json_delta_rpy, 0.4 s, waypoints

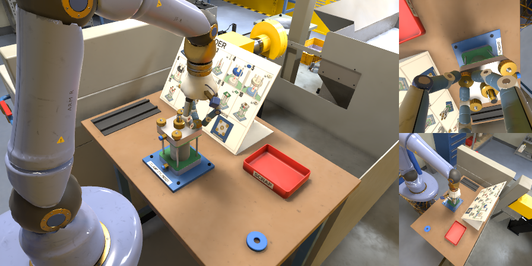R 464 21 168, 0 0 -100, -60 80 0, 20, tips 0 -17 145, 16 10 145, -17 8 145. Base. Camera 1 -407 646, 57 52 -64, 69 -72 3

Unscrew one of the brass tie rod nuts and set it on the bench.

{"arm": {"position": {"x": -0.2, "y": -0.4, "z": 2.3}, "rotation": {"roll": 0.0, "pitch": 0.0, "yaw": 32.3}, "grip": 0.04, "thumb": {"thumb_x": 0.0, "thumb_y": 20.0, "thumb_z": -11.5}, "index": {"index_x": -25.0, "index_y": -16.5, "index_z": -18.0}, "middle": {"middle_x": 28.6, "middle_y": -13.0, "middle_z": -18.6}}, "base": {"forward": 0.0, "left": -0.1, "turn_left": 0.0}}
